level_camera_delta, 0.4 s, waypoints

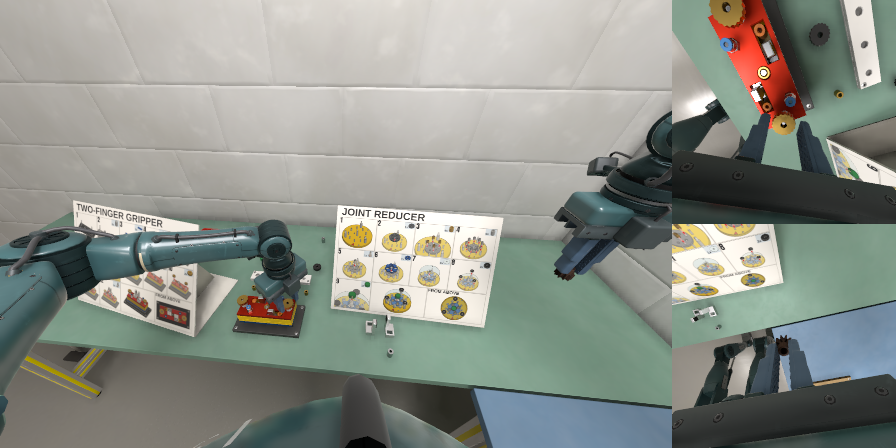R 380 274 243, 1 100 -1, 100 -1 -9, 13. L -122 502 325, 0 100 -1, 66 1 75, 34. Base. Head 5 38. Camera 600, 0 62 79, 100 0 0

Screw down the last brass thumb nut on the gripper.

R500500500500500500487 L499500500500451500466 B500500500
